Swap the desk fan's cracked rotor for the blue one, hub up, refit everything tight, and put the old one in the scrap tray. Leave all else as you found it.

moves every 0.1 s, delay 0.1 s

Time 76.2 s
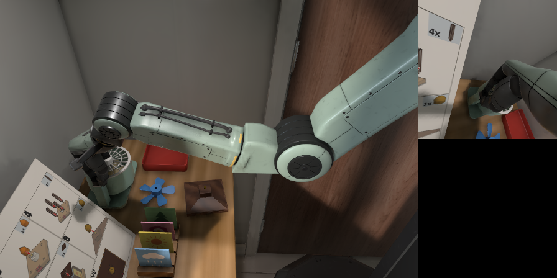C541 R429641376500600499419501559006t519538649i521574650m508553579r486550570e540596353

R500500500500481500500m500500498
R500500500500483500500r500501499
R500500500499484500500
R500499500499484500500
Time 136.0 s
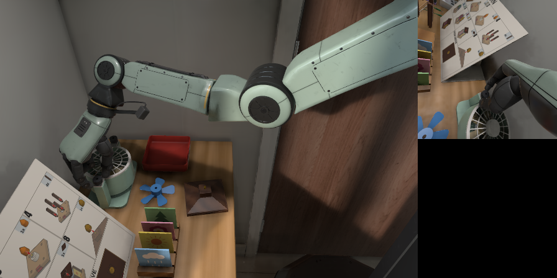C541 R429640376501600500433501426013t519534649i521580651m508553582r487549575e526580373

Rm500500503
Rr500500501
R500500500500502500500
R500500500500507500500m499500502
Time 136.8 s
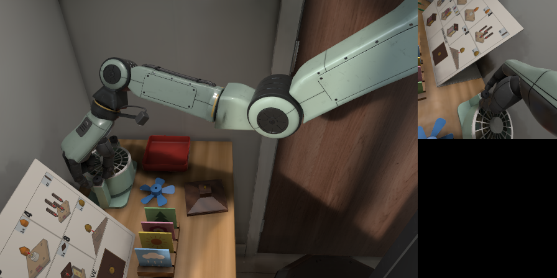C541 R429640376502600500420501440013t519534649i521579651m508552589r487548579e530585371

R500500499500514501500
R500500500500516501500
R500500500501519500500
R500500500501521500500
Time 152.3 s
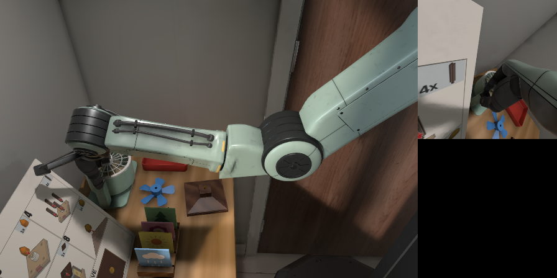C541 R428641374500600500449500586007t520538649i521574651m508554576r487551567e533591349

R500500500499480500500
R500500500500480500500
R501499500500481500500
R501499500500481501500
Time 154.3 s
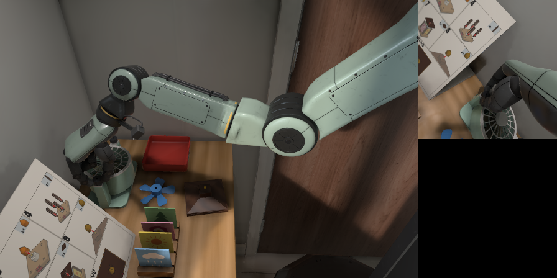C541 R429641375501600500408501461007t520537648i521574650m508553578r487551569e536591366

R501499500500485500500t500511497r500501499
R500500500500485500500t500509498i501492498
R500500500500485500500t500506498i501493498
R500500500499485500500t500508498i501492498m500499501r500499501
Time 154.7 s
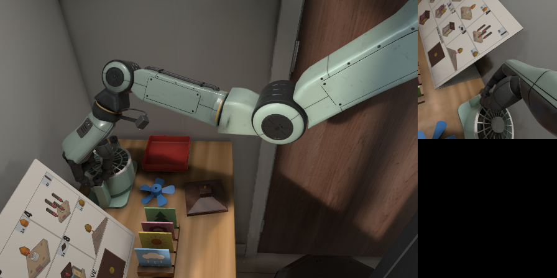C541 R429640376501600501420501440007t520538649i521574651m508554576r487552568e531586369

R500500501499487499500t500505499i501495499
R500499501500492499500t500506499i500495499m500499503r500499502
Rr500499502
Rm500500503r500499502
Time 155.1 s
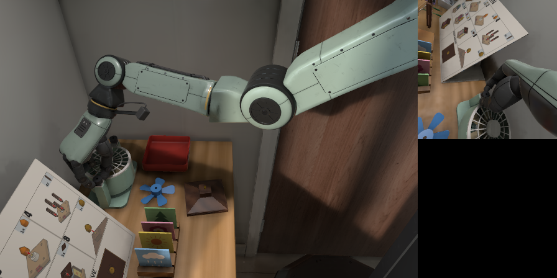C541 R429640376501600500433501426008t520537649i521575651m508553577r487551569e526580372

R500500500
hold
R500499500
hold
R500498500
hold
R499498501i501493498r500500501
R500500500t499507498i501491497m500500499r500501500
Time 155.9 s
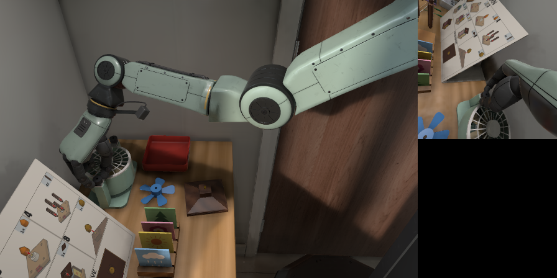C541 R430640376501600500433501426007t520537649i521575651m508553580r487550571e526580372

Rr500501499
Ri501492498m500500498
Rt500508498r500500498
hold
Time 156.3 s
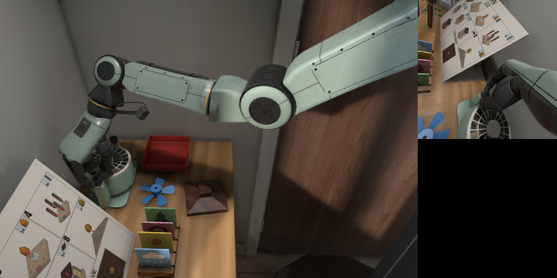C541 R429640376501600500433501426007t520537649i521574650m508553579r487551570e526580372

hold
Rt500506498i501494498r500500501
Rm500500501
hold
Rr500500501
Rt500505499m500500501
Rr500499501
Rt500506499i501493498
R500499501t500505499i501494499m500500501
hold
Ri501493499
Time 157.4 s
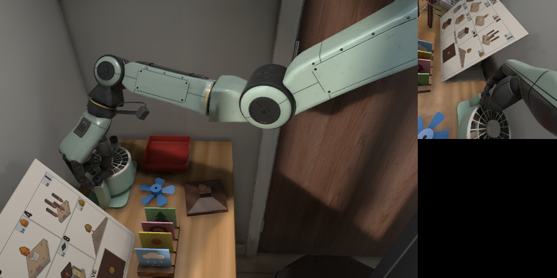C541 R429640376501600500433501426007t520537649i521575651m508553580r487550571e526580372

R500499500t500507499i501492498
Rt500508498i501491497m500500498r500501499
Rt500509498i501490497m500501497r500501498
Rt500510497i501489497r500501498
Rt500505499i501495499m500500499r500500499
Rt500499500i501500500m500499502r500499501
R500500500i500501500r500499502
Rt500499500
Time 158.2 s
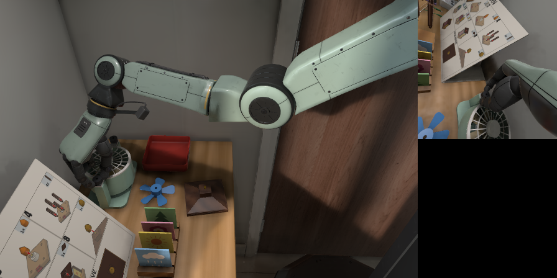C541 R429640376501600500433501426008t520537649i521575651m508553578r487551569e526580372

Rt500499500i500501500
Rt500499500i500501500
Rt500496500i500504500
hold
Rt500498500i499502500m500500503r500499503
Rm500499506r500499505
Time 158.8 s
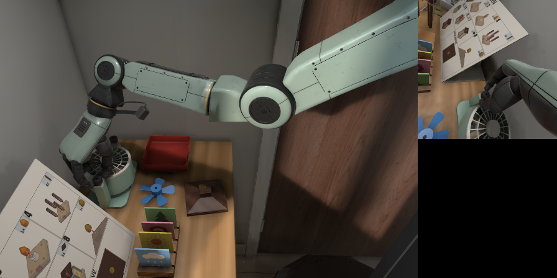C541 R429640376501600500433501426014t520533649i521580651m508553580r487550571e526580372

Rm500500506r500499506
Ri500499499m500500506r500499505
Rm500500503
Rt500501500m499500503r500500502
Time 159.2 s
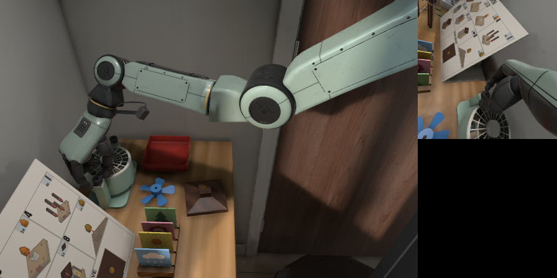C541 R429640376501600500433501426014t520533649i520580651m508552586r487548577e526580372

hold
hold
R500500500500503500500m500500501
R500500500500509500500
R500500500500514500500
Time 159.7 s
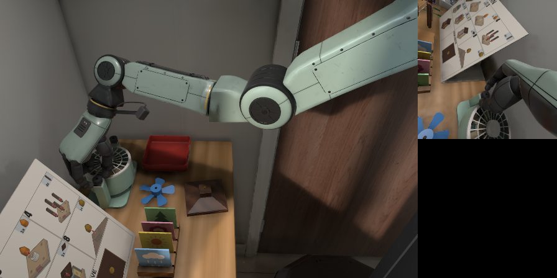C541 R429640376501600500431501427013t520533649i521579650m508552589r487548579e527581372

R500499500500515500500
R500499500500514500500
R500500500500514500500
R500501500500515500500
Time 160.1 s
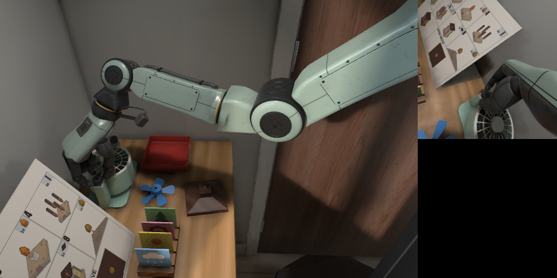C541 R430640376502600500417501444013t520533649i521579650m508552590r487548579e532587369

R500501499500518501500
R500500499501520501500
R500499500501521500500
R500500499500521500500
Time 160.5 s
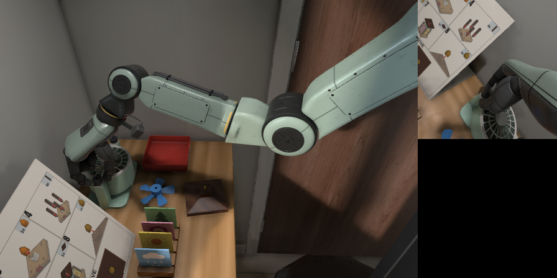C541 R429640376501600499405501469013t520533649i521579650m508552590r487548579e537593365

R500501500500519500500
R500500500501517500500
R500500500501517500500
R500500499500517500500
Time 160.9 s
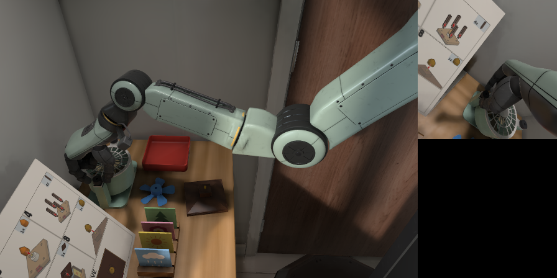C541 R429640375501600499400501498013t520533649i521579650m508552590r487548579e541596361

R500500499500516500500
R500500500501511500500
R500500500
R500500500500501500500
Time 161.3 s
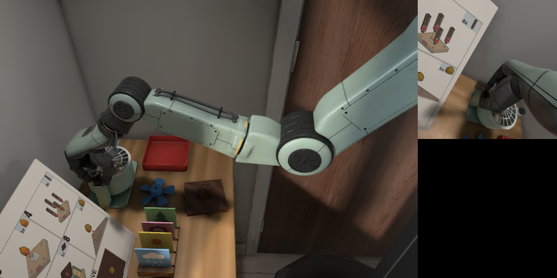C541 R429640375501600499402501521013t520533649i521579650m508552590r487548579e542597358

hold
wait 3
Rt500503499i500498500
Rt499506499i500496500
Rt499505500
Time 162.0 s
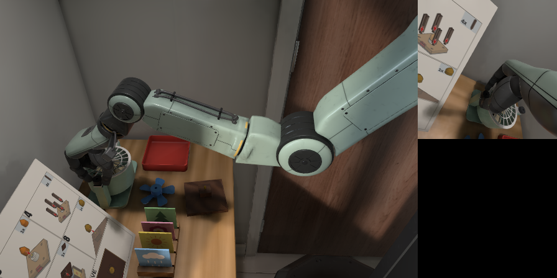C541 R429640375501600499402501522011t520535649i521579650m508552590r487548579e542597358

Ri500496500
Rt500498500i500496500
Rt500501500i500499500
Rt501506498i501496498m500500498r500500499
Rt501510497i501492497m500499496r500500496
Rt501511497i501491497
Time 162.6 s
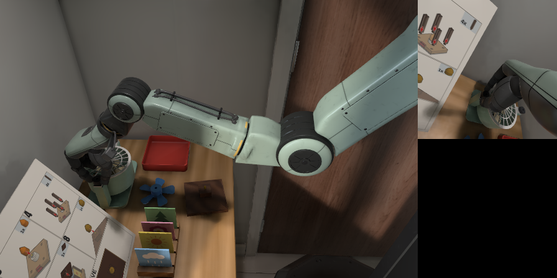C541 R429640375501600499402501522007t519537649i521575650m508552589r487548579e542597358

Rm500500496r500500496
Rm500500496r500500497
Rm500500496r500500497
Rm500500496r500501497
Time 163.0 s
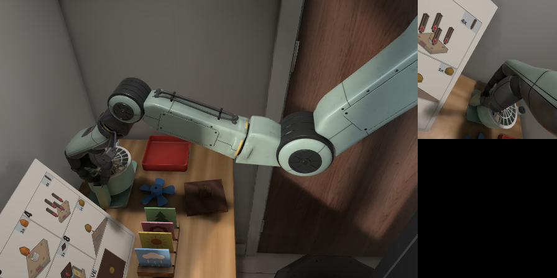C541 R429640375501600499402501522005t520539648i521575649m508552584r487548574e542597358

hold
Rm500500496r500501497
hold
Rm500501497r500501497
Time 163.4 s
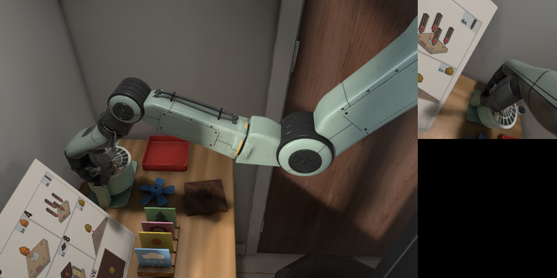C541 R429640375501600499402501522005t520539648i521575649m508552580r487550571e542597358

hold
hold
R500499500500498500500m500501499r500501499
R500499500500491500500
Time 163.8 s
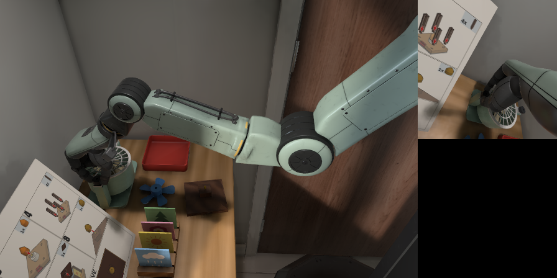C541 R429640375501600499402501522006t520539648i521575649m508553577r487551568e542597358

R500500500500485500500
R500500500500483500500
R500499500500483500500
R500499500500483500500
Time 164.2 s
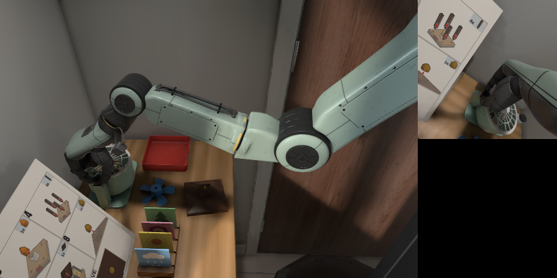C541 R429640375501600499400501503006t520539648i521575649m508554576r487551567e541596360

R500500500500481500500
R500500500499480500500
R500499500499480500500
R500499501500479500500
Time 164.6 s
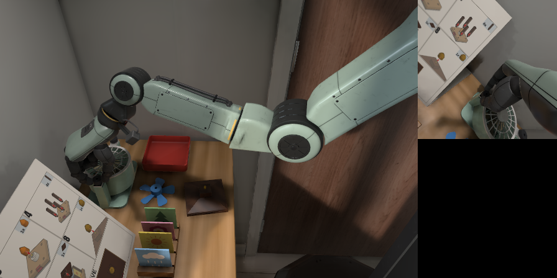C541 R430640375501600500403501474006t520539648i521575649m508554576r487551567e538593364

R500499500500481500500
R500499500499484500500
R500499500499485499500
R500500500500485499500
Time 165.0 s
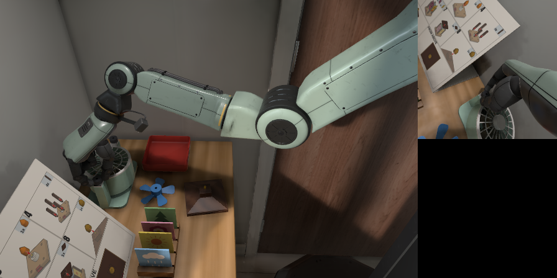C541 R430640376501600500415501447006t520539648i521575649m508554576r487551567e533588368

R500499500500486500500
R500499500500486500500
R500499500500489500500
R500499500500495500500
